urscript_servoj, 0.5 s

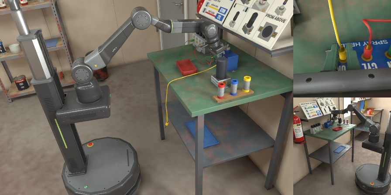R joints -3 64 34 2 64 -5, 851 -21 917, 32 4 -94, -13 99 0, 14. Torso joints 410. Base. Camera 339 -1281 1570, 4 84 -54, 99 -12 -11
servoj([-0.0474, 1.1085, 0.5869, 0.0313, 1.1112, -0.0941])
rq_move(224)
set_torso([0.410])
set_base([0.000, 0.000, 0.0000])

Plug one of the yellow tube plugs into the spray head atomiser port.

servoj([-0.0467, 1.1043, 0.5942, 0.0305, 1.1138, -0.0935])
rq_move(255)
set_base([0.000, 0.000, 0.0001])
